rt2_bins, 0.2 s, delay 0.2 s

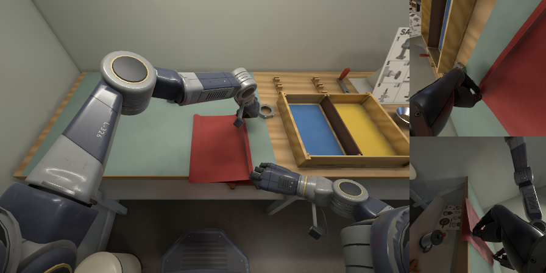R 319 -158 891, 53 37 -76, 0 90 44, 0, tips 13 43 125, 17 49 125, 7 45 63, -10 43 56, -22 42 51. L 586 -143 892, 44 32 -84, 0 94 35, 0, tips 12 -44 124, 17 -51 126, 6 -45 62, -11 -43 56, -22 -42 51. Base. Head 0 55. Camera 105 -2 1429, 57 0 -82, 0 -100 0

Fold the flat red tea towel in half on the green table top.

0 128 126 126 140 128 128 255 128 128 128 128 128 128 128 128 128 128 128 128 128 128 128 128 126 126 136 127 128 253 128 128 128 128 128 128 128 128 128 128 128 128 128 128 128 128 128 128 128 128
